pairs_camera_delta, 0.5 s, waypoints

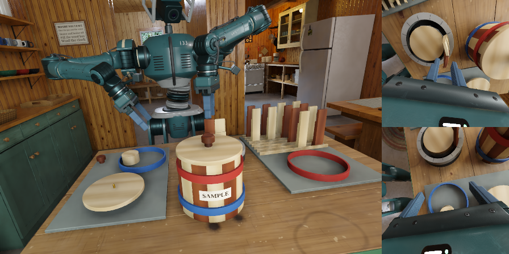R -158 -20 731, 61 73 31, 11 31 -94, 110. L 62 -46 676, 8 95 31, -37 32 -87, 28. Base. Camera 372, -8 -94 -32

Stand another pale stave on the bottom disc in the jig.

R: position x=+0 y=+0 z=+0 | L: position x=+43 y=-19 z=+30 rotation rx=+2.6 ry=+31.4 rz=+10.3 | base forward=+0 left=+0 turn_left=+0.0
